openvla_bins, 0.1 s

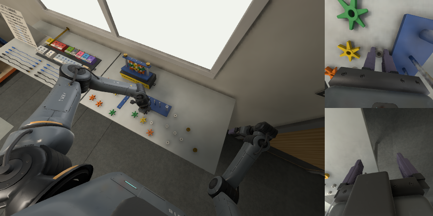R 510 187 731, 0 36 93, 89 43 -17, 94. L -130 26 881, 0 36 93, 45 -83 32, 21. Base. Head 28 69. Camera 850, 0 -36 -93

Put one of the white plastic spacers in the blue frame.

128 128 128 128 128 128 255 129 126 123 128 128 128 44 128 128 128 128 128
